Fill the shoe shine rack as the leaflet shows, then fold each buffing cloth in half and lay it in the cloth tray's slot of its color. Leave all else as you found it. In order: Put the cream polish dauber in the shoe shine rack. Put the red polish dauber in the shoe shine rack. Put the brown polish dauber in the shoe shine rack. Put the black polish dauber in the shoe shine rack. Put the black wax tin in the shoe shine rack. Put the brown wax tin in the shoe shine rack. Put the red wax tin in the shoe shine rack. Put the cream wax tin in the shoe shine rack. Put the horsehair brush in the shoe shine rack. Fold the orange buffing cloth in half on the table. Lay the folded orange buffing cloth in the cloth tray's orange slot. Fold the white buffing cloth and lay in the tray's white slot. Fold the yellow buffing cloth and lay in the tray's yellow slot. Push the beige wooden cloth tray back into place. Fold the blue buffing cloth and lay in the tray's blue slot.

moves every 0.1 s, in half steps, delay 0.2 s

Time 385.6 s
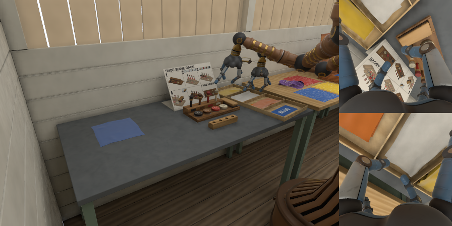C525 R673647674500600500450500587048t500466679i646500657m500534679r354500658e767599633 L601614629490598518565520427048t500534679i646500657m500467679r356500660e704576590

hold
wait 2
R501500497
R502504499
R502508499
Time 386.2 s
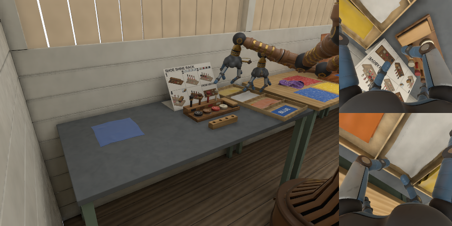C525 R673648674500600500450500587048t500466679i646500657m500534679r354500658e767599633 L601614629489598518564521426048t500534679i646500657m500467679r356500660e705576590

R502508499
R503508496
R503508496
R502508499
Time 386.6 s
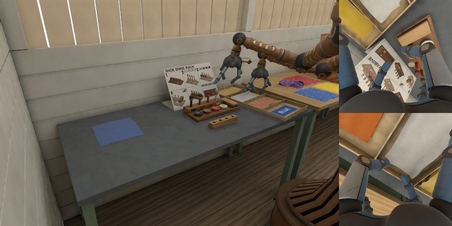C525 R674650674500600500451500587048t500466679i646500657m500534679r354500658e768600633 L601614629489598518564521426048t500534679i646500657m500467679r356500660e705576590

R502510499e500494504
R503510498
R504508500
R504508500
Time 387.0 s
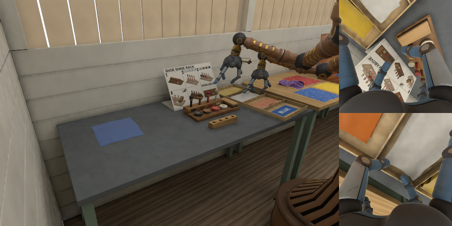C525 R674652674500600500450500587048t500466679i646500657m500534679r354500658e768600633 L601614629489598518564521426048t500534679i646500657m500467679r356500660e705576589

R505506502
R506504503
R509500504
R510500506m499500500
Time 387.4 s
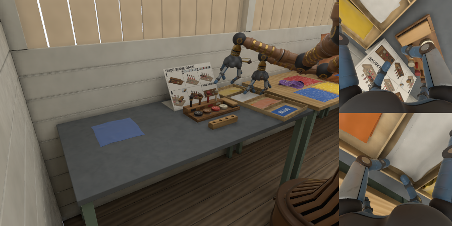C525 R675654675500600500450500587048t500466679i646500657m501534679r354500658e769601632 L601614629489598518564521426048t500534679i646500657m500467679r356500660e705576589

R510500506
R511500508m495500501
R512500509m494501501
R512500509
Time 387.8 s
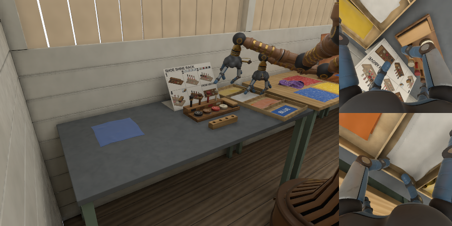C525 R676654676499600500450500586047t500466679i646500657m506533678r354500658e770601632 L600614629489598518565521426048t500534679i646500657m500467679r356500660e704576589

R514500508m492503501
R514500508
R513500511m491504502
R513500511m490504502
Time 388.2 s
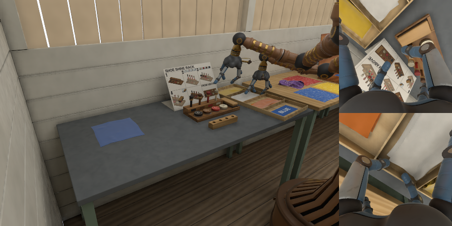C525 R678654677499600500449499586046t500466679i646500657m506531678r354500658e771601632 L600614629489598518565521426048t500534679i646500657m500467679r356500660e704576589

R515500510m489505502
R514498508m488505501
R512498509m487505501
R512498509m488505501
